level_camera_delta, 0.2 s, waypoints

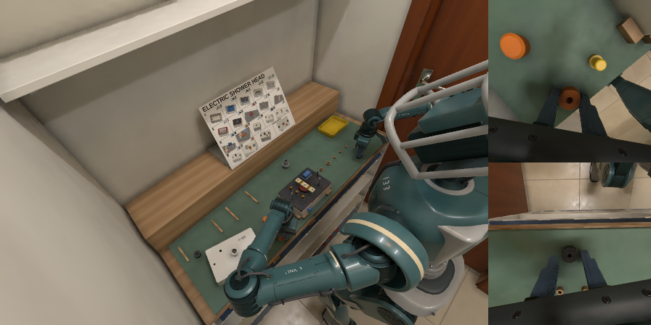R 458 887 812, 0 100 0, -59 0 -81, 35. L 36 910 419, 0 100 0, 96 0 -29, 29. Base. Camera 936, -9 74 67, 99 13 0

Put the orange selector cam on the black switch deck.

R500500500 L500480500500500500471 B500500500
